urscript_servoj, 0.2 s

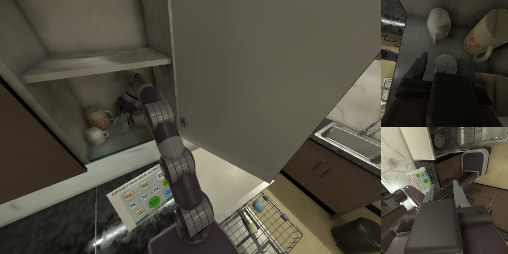R joints 59 36 16 90 -157 -79 109, 289 -403 1265, 1 70 -71, -1 -71 -70, 42. L joints 89 41 -5 57 138 -89 -88, -79 687 1495, -67 -1 -74, 1 100 -2, 80. Torso joints 992. Base. Head 60 40. Camera -17 75 1877, 38 66 -64, 87 -50 0
servoj([1.0248, 0.6236, 0.2814, 1.5652, -2.7484, -1.3800, 1.9099]) # right
rq_move(141) # right
servoj([1.5514, 0.7212, -0.0946, 1.0006, 2.4077, -1.5471, -1.5372]) # left
rq_move(38) # left
set_torso([0.992])
set_base([0.000, 0.000, 0.0000])
set_head([1.0475, 0.6985])

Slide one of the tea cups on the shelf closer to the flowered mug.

servoj([1.5575, 0.7068, -0.1081, 0.9899, 2.4075, -1.5669, -1.5739]) # left
set_base([0.000, 0.000, -0.0001])
set_head([1.0459, 0.6983])
